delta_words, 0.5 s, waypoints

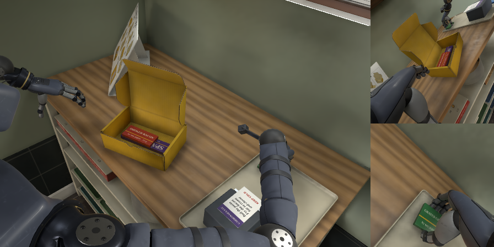R 309 749 654, 0 100 0, 64 0 77, 53, tips 16 12 124, 21 80 125, 4 80 125, -12 80 121, -27 76 109. L -399 630 774, 17 98 5, -96 17 -24, 96, tips 15 24 116, 22 -118 116, 4 -119 118, -12 -119 114, -28 -114 95. Base. Camera 1653, 2 66 75, 100 -3 0

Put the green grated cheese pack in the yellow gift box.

R left 13 up 43 near 5 close 15t500515498i500491499m500494499r500498500l500500500 L right 0i500500500m500500501r500499500l500499498 B500500500
